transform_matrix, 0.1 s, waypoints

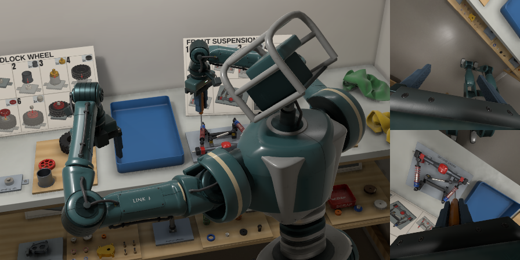R 529 -117 181, -1 0 -100, -25 97 0, 20. L 339 372 308, 0 0 -100, 0 -100 0, 110. Base. Camera -733 849 1213, 65 -49 -58, -61 -79 -3
right matrix: -0.968 -0.250 -0.007 0.529 -0.250 0.968 0.002 -0.117 0.006 0.003 -1.000 0.181; gripper: 0.020
left matrix: 1.000 0.002 0.001 0.339 0.002 -1.000 -0.001 0.372 0.001 0.001 -1.000 0.308; gripper: 0.110
base: 0.000 0.000 0.000

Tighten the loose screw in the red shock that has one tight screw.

right matrix: -0.415 -0.910 0.000 0.552 -0.910 0.415 0.000 -0.137 0.000 0.000 -1.000 0.184; gripper: 0.015
left matrix: 1.000 0.002 0.001 0.339 0.002 -1.000 -0.001 0.371 0.001 0.001 -1.000 0.308
